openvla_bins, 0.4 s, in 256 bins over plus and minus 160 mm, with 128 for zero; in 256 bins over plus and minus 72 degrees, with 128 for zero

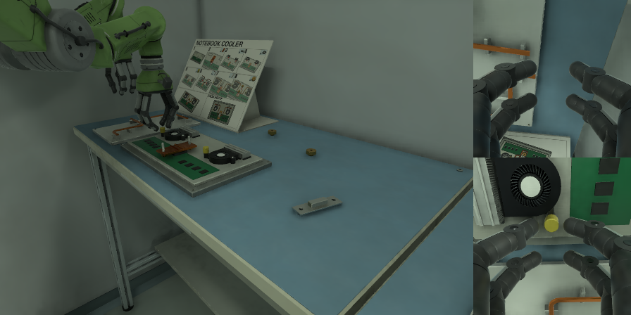R -220 -96 856, 1 92 39, -76 26 -60, 22, tips 18 -19 147, 18 19 147, -18 19 147, -18 -19 147. L -380 -228 1009, 2 92 39, -74 -25 63, 29, tips 18 23 146, 18 -22 147, -18 -23 146, -18 23 146. Base. Camera 283, -1 -92 -39

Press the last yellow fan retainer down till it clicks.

129 132 130 128 128 128 45 128 128 128 128 128 128 128 128 128 128 128 128 128 128 128 128 128 128 59 128 128 128 128 128 128 128 128 128 128 128 128 128 128 128
